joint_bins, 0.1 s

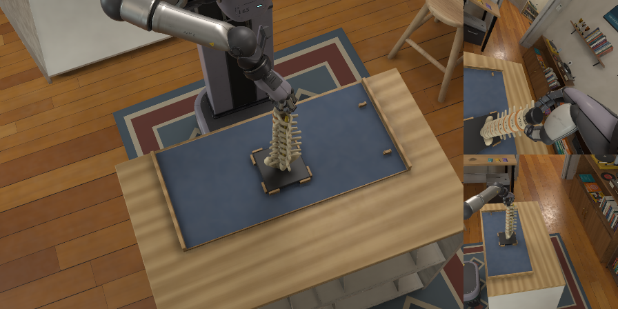R joints 149 41 51 111 -65 -49 26, 473 -51 1170, -2 0 -100, 85 53 -2, 33, tips 12 16 104, 20 62 105, 5 62 105, -9 34 53. Torso joints 806. Base. Camera 1182 -318 2475, -43 8 -90, 33 94 -7

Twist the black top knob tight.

125 129 131 127 130 126 122 104 128 128 128 128 128 128 128 128 128 128 128 129 128 128 128 128
